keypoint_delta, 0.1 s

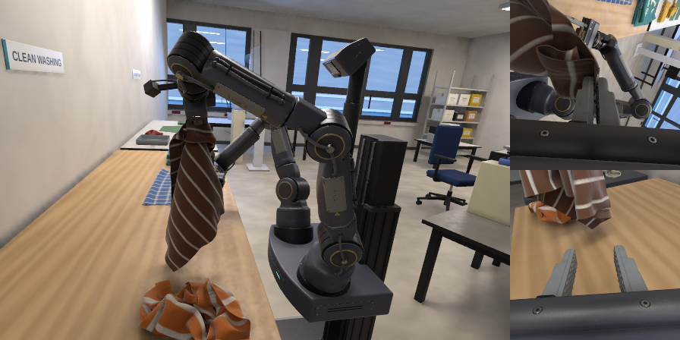R -166 380 979, -14 21 -97, -99 0 15, 40. L -143 86 744, -9 59 80, -19 -80 57, 3. Base. Camera 1318, 2 28 96, 100 -7 0

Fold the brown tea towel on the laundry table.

L502499501490504495490497500 B500500500
